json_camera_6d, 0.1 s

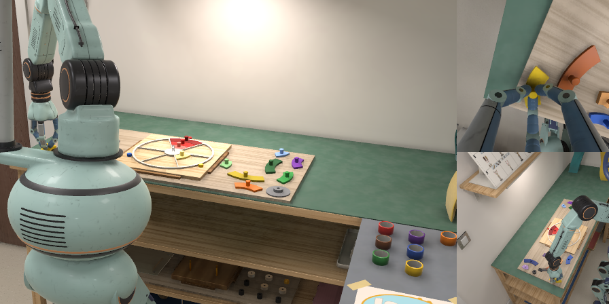R -594 -25 1951, -2 93 36, 91 17 -38, 8, tips 0 -12 146, 11 6 146, -10 6 146. Base. Camera 734, 2 -93 -36
{"arm": {"position": [-0.594, -0.025, 1.951], "rotation": [0.414, -0.324, 0.851, 0.910, 0.165, -0.380], "gripper": 0.008, "thumb": [0.000, -0.012, 0.146], "index": [0.011, 0.006, 0.146], "middle": [-0.010, 0.006, 0.146]}, "base": [0.000, 0.000, 0.000]}

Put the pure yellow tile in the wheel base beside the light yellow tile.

{"arm": {"position": [-0.583, -0.044, 1.941], "rotation": [0.365, -0.328, 0.872, 0.931, 0.149, -0.333], "gripper": 0.000, "thumb": [0.000, -0.001, 0.140], "index": [-0.005, -0.003, 0.137], "middle": [0.004, -0.003, 0.137]}, "base": [0.000, 0.000, 0.000]}
